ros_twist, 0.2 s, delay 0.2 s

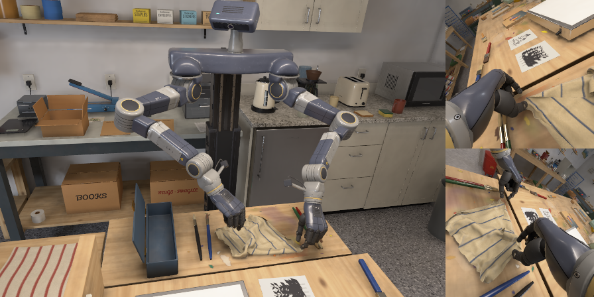R 537 -99 88, 0 9 -100, 71 70 7, 10, tips 15 29 124, 15 65 126, 6 43 74, -10 40 66, -21 39 60. L 606 119 45, 0 -25 -97, -100 2 0, 10, tips 15 -29 124, 15 -65 125, 6 -43 74, -10 -40 65, -21 -39 59. Base. Camera 1336 -342 777, -87 21 -44, 21 98 5

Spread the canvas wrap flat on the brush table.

right_twist: {linear: {x: 0.000, y: 0.000, z: 0.000}, angular: {x: 0.00, y: 0.00, z: 0.00}}
right_gripper: {position: 0.010}
right_thumb: {thumb_x: 0.000, thumb_y: 0.000, thumb_z: 0.000}
right_index: {index_x: 0.000, index_y: 0.000, index_z: 0.000}
right_middle: {middle_x: 0.000, middle_y: 0.000, middle_z: 0.000}
right_ring: {ring_x: 0.000, ring_y: 0.000, ring_z: 0.000}
right_little: {little_x: 0.000, little_y: 0.000, little_z: 0.000}
left_twist: {linear: {x: -0.112, y: -0.044, z: 0.012}, angular: {x: 0.17, y: -0.09, z: -0.76}}
left_gripper: {position: 0.010}
left_thumb: {thumb_x: 0.000, thumb_y: 0.000, thumb_z: 0.000}
left_index: {index_x: 0.000, index_y: 0.000, index_z: 0.000}
left_middle: {middle_x: 0.000, middle_y: 0.000, middle_z: 0.000}
left_ring: {ring_x: 0.000, ring_y: 0.000, ring_z: 0.000}
left_little: {little_x: 0.000, little_y: 0.000, little_z: 0.000}
cmd_vel: {linear: {x: 0.000, y: 0.000}, angular: {z: 0.00}}
